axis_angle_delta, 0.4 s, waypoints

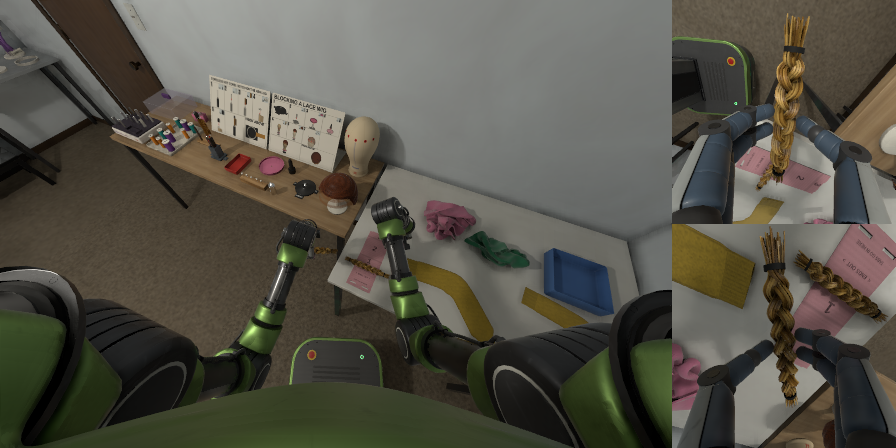R 513 -205 877, 0 0 -100, -20 98 0, 23, tips 0 -20 145, 12 20 147, -12 20 147. L 471 111 886, 0 0 -100, 100 -1 0, 23, tips 0 21 145, 12 -19 146, -12 -19 146. Base. Camera 103 3 1644, 54 2 -84, 4 -100 0

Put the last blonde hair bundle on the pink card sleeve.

right position: -4.9 5.1 0.1; rotation: 0.01 0.00 1.00 34.1; gripper: 0.8; thumb: 0.0 1.1 -0.3; index: 0.0 -1.0 -0.3; middle: 0.0 -0.8 -0.2
left position: 0.0 0.0 0.0; rotation: -0.19 0.41 0.89 0.6; gripper: 0.8; thumb: 0.0 -1.0 -0.3; index: 0.0 1.0 -0.4; middle: 0.0 1.0 -0.4
base: 0.0 0.0 0.0
